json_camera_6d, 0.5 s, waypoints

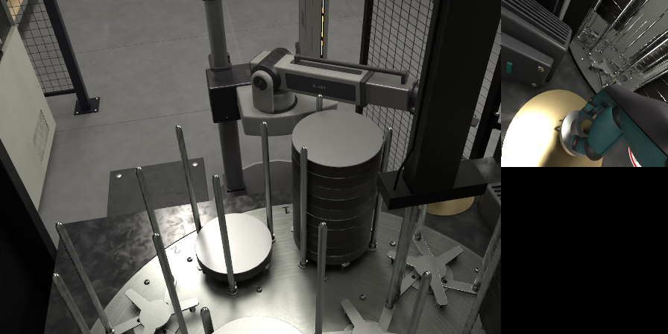R 572 33 1554, 7 74 67, -25 66 -70, 37, tips 15 18 122, 21 67 123, 4 73 123, -13 66 120, -27 66 108. Camera 1151, -7 -74 -67
{"arm": {"position": [0.572, 0.033, 1.554], "rotation": [0.965, 0.125, -0.231, -0.254, 0.663, -0.704], "gripper": 0.037, "thumb": [0.015, 0.018, 0.122], "index": [0.021, 0.067, 0.123], "middle": [0.004, 0.073, 0.123], "ring": [-0.013, 0.066, 0.120], "little": [-0.027, 0.066, 0.108]}}

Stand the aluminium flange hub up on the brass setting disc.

{"arm": {"position": [0.577, 0.053, 1.571], "rotation": [0.965, 0.122, -0.233, -0.253, 0.663, -0.704], "gripper": 0.022, "thumb": [0.015, 0.025, 0.121], "index": [0.021, 0.065, 0.122], "middle": [0.004, 0.071, 0.123], "ring": [-0.012, 0.065, 0.119], "little": [-0.027, 0.066, 0.108]}}
